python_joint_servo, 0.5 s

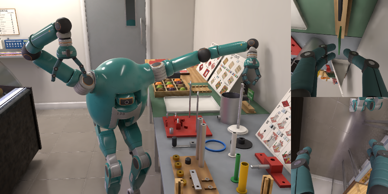R joints 70 135 1 109 144 -113 -55, 288 -350 307, 0 0 -100, 0 100 0, 126, tips 0 -75 146, 12 74 147, -12 74 147. L joints 116 109 -79 44 -58 97 32, 453 673 169, 35 -28 -90, 45 89 -10, 17, tips 0 17 145, 12 -16 146, -12 -16 146. Torso joints 335. Base. Camera 1555 -566 629, -85 41 -33, 44 90 -2
right.servo_j([1.218, 2.353, 0.014, 1.901, 2.506, -1.964, -0.962])
right.gripper.move(0.126)
right.move_thumb(0.000, -0.075, 0.146)
right.move_index(0.012, 0.074, 0.147)
right.move_middle(-0.012, 0.074, 0.147)
left.servo_j([2.026, 1.908, -1.383, 0.765, -1.005, 1.697, 0.552])
left.gripper.move(0.017)
left.move_thumb(0.000, 0.017, 0.145)
left.move_index(0.012, -0.016, 0.146)
left.move_middle(-0.012, -0.016, 0.146)
torso.move(0.335)
base.move(0.000, 0.000, 0.000)

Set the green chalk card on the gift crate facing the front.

left.servo_j([1.935, 1.960, -1.455, 0.901, -0.886, 1.557, 0.555])
left.move_thumb(0.000, 0.018, 0.145)
left.move_index(0.012, -0.017, 0.146)
left.move_middle(-0.012, -0.017, 0.146)
